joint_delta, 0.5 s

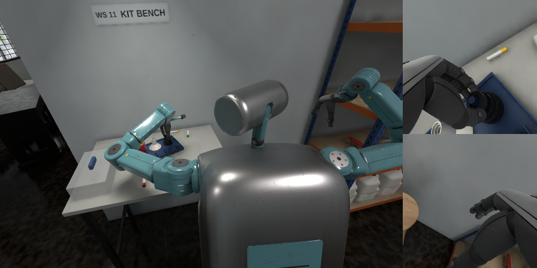R joints 134 89 -62 125 -81 103 -143, 415 -386 223, 0 0 -100, 100 0 0, 96, tips 15 -12 123, 21 106 124, 4 106 125. L joints 95 61 -60 110 53 -96 66, 610 353 65, 0 0 -100, -89 -46 0, 28, tips 15 -25 124, 24 -68 125, 6 -67 126. Torso joints 105. Base. Camera -272 187 616, 85 -3 -53, -6 -100 -4

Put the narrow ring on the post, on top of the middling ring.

L495502499502497505502485t500493499i500503499m500505499 B500500500
